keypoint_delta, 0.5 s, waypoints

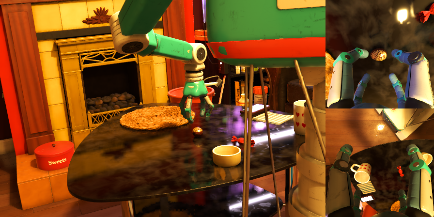R 407 180 1000, 0 100 0, -92 0 39, 126, tips 0 -73 123, 72 0 123, 0 72 123, -72 0 123. L 85 362 1189, 0 100 0, 84 0 -54, 65, tips 0 40 123, 38 0 123, 0 -38 123, -38 0 123. Camera 436, -2 26 96, 100 8 0

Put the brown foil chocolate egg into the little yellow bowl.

R500500500500500500500500500 L500506500503500496497501502t500501500i502500500m500498500r498500500
